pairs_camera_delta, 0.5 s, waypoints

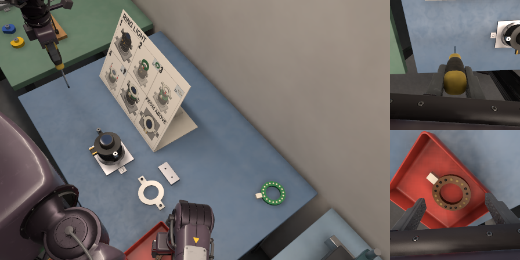R -60 347 946, -16 55 82, 99 7 15, 96. L -429 -234 1020, -4 53 85, 49 75 -45, 28. Base. Camera 1937, 4 -53 -85

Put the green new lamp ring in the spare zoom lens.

R: position x=+80 y=-46 z=+21 rotation rx=+2.0 ry=-3.7 rz=-9.4 grip=+6 | L: position x=+0 y=-1 z=+1 rotation rx=+0.0 ry=-0.2 rz=-0.4 grip=-28 | base forward=+0 left=+0 turn_left=+0.0
